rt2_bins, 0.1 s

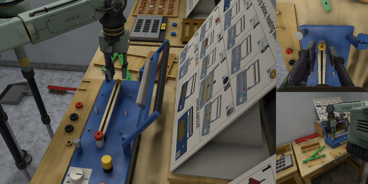R 601 -100 125, 0 0 -100, 100 -1 0, 30. Base. Camera 793 -821 660, -13 76 -64, 99 14 -4

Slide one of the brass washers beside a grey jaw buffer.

0 128 128 128 128 128 128 192 128 128 128
